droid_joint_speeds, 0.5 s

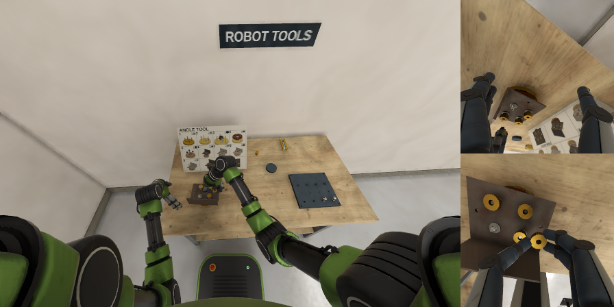R joints -30 15 89 39 -94 109, 469 87 103, -1 -1 -100, 31 -95 1, 16, tips 0 -17 145, 12 17 146, -12 15 147. L joints 20 -13 119 5 -64 -165, 447 306 97, 13 -22 -97, 86 50 0, 126, tips 0 75 145, 12 -74 147, -12 -74 147. Torso joints 707. Base. Head 0 52. Camera 109 1 887, 62 0 -79, 0 -100 0

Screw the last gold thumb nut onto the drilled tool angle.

[-0.21, 0.16, -0.26, -0.03, 0.19, 0.08, 0.99, 0.000, 0.000, 0.000, 0.000, 0.000, 0.000, 0.000, 0.000, 0.000, 0.00, 0.00, 0.00, 0.00, 0.00, 0.00, 0.00, 0.000, 0.000, 0.000, 0.000, 0.000, 0.000, 0.000, 0.000, 0.000, 0.000, 0.000, 0.000, 0.000, 0.00, 0.00]
